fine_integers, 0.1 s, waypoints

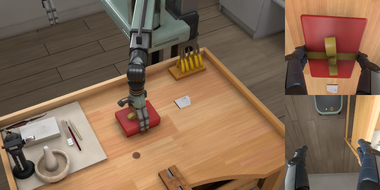R 481 49 283, 0 0 -100, 0 100 0, 126, tips 0 -75 146, 12 74 147, -12 74 147. L 311 590 41, 0 0 -100, 0 -100 0, 116, tips 0 66 146, 12 -66 147, -12 -66 147. Camera 733 1488 1191, -31 -62 -72, -89 45 -1
48087,4857,28275,2,31410,-27,12610,0,-7487,14559,1152,7361,14675,-1151,7361,14675,31101,59041,4117,31409,1,3,11554,0,6646,14625,1151,-6618,14698,-1152,-6619,14698

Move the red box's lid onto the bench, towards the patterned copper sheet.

48094,4860,28244,1,31411,-13,12610,0,-7487,14559,1152,7360,14675,-1151,7360,14675,27942,60446,8477,31416,2,-2,10059,0,5764,14809,1151,-5832,14882,-1151,-5832,14883
